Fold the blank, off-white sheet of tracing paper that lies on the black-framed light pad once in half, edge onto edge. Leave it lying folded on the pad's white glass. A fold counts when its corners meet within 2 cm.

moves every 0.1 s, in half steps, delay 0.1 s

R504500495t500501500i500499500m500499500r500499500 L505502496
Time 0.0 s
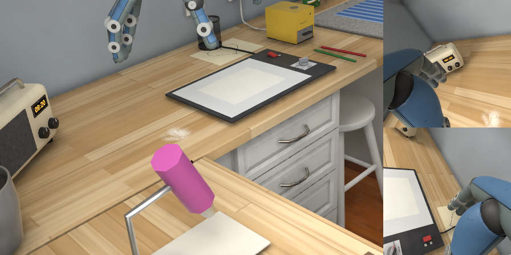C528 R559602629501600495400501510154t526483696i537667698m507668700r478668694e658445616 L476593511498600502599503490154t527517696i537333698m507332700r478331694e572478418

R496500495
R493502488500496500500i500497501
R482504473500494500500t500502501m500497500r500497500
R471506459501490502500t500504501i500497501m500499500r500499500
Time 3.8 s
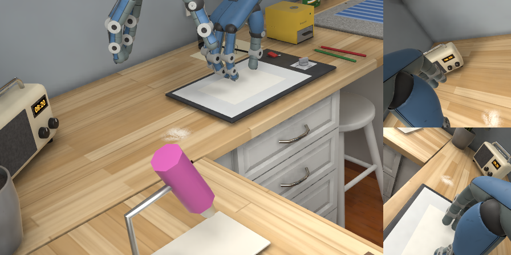C528 R517635582502600496424499435056t527534698i537616700m507616700r478617694e617499650 L476593511498600502599502490154t527517696i537333698m507332700r478331694e572477418

R506506498
R506510501
R506512501504500502500
R506514501
R504514499
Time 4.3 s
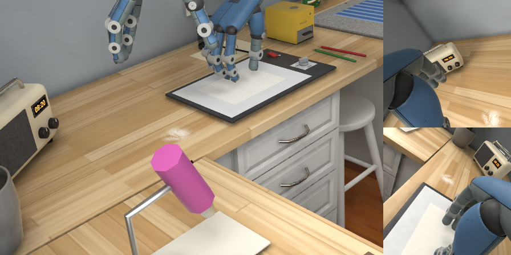C528 R517637583502600496424499435056t527534698i537616700m507616700r478617694e616499649 L476593511498600502599502490154t527517696i537333698m507332700r478331694e572477418

R505516496
R504518495
R504518495
R504514495
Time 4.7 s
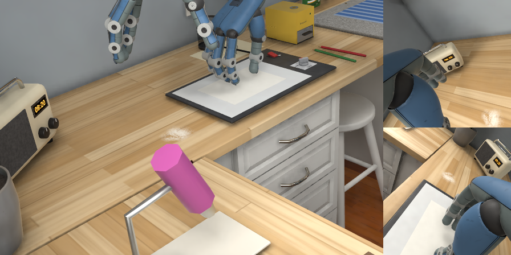C528 R517639583502600497424499435056t527534698i537616700m507616700r478617694e615499648 L476593511498600502599502490154t527517696i537333698m507332700r478331694e572477418

R504512495
R505510494
R505510494
R505510494
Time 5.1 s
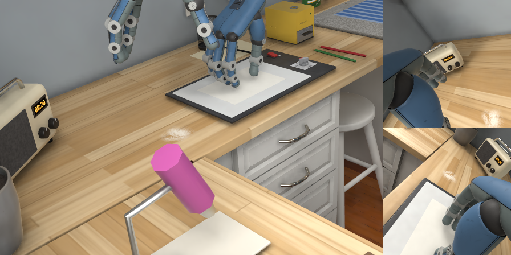C528 R517641583502600497424499435056t527534698i537616700m507616700r478617694e614499647 L476593511498600502599502490154t527517696i537333698m507332700r478331694e572477418

R504510492
R504508492
R504508492
R502508493
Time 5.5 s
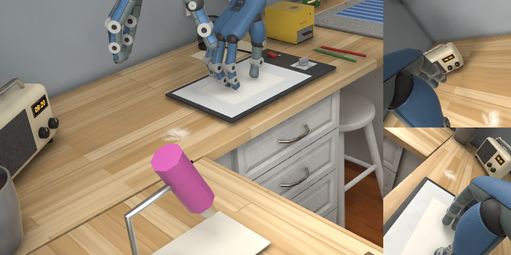C528 R517643583502600497424499436056t527534698i537616700m507616700r478617694e613499647 L476593511498600502599502490154t527517696i537333698m507332700r478331694e572477418

hold
R504508492
R504506492
R505508494
R505500494i501501500 L505502496
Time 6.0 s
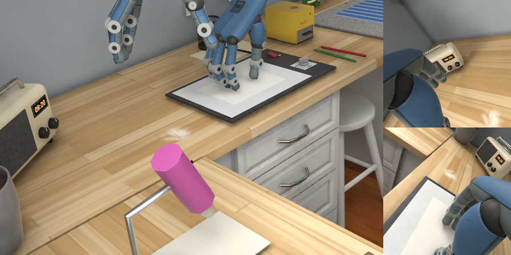C528 R517643583501600497424499436056t527534698i537615700m507616700r478617694e612500647 L476593511498600502599502490154t527517696i537333698m507332700r478331694e572477418

hold
hold
Rt499500499i500501499
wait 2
R504502492
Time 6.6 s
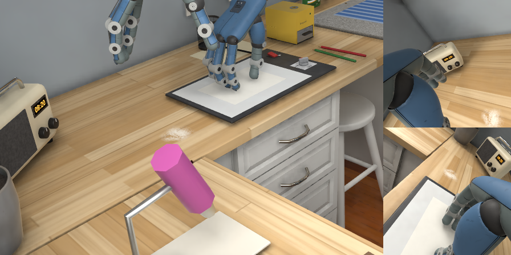C528 R517643583501600497424499436056t526534697i537616699m507616700r478617694e612500647 L476593511498600502599502490154t527517696i537333698m507332700r478331694e572477418

R504504492t500500501i500499501
R504508492
R504510492
R505512494
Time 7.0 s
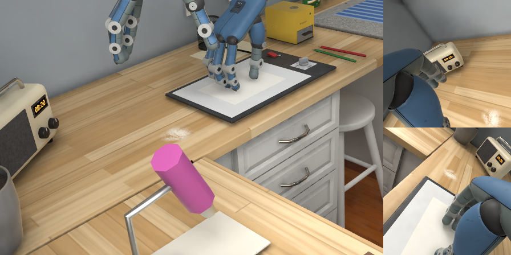C528 R517643583501600497424499436057t526533698i537616700m507616700r478617694e612500646 L476593511498600502599502490154t527517696i537333698m507332700r478331694e572477418

R505510494
Ri500501500
R506508495
Rt501502499
R506506495
